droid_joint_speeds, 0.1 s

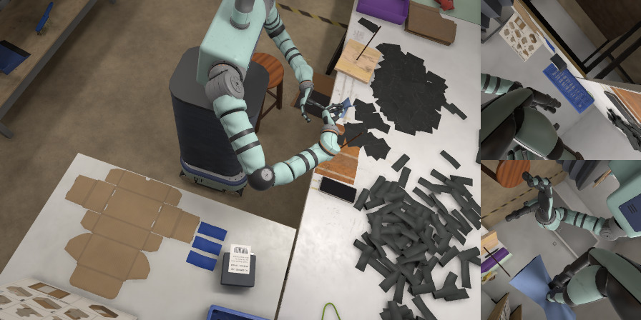R joints 54 59 -58 101 -23 48 -23, 479 -49 1041, 58 81 0, -81 58 0, 0, tips 12 31 106, 19 41 105, 4 40 106. L joints 17 34 -42 113 -100 23 35, 419 2 894, 85 -50 -13, 51 86 1, 81, tips 13 10 103, 18 -89 104, 3 -90 105. Torso joints 264. Base. Camera 213 -834 1992, -4 42 -91, 95 29 10

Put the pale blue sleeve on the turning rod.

[0.00, 0.00, 0.00, 0.00, 0.00, 0.00, 0.00, 1.00, 0.000, 0.000, 0.000, 0.000, 0.000, 0.000, 0.000, 0.000, 0.000, 0.03, 0.00, -0.06, 0.01, -0.11, 0.02, 0.04, 0.00, 0.000, 0.000, 0.000, 0.000, 0.000, 0.000, 0.000, 0.000, 0.000, 0.000, 0.000, 0.000, 0.00]
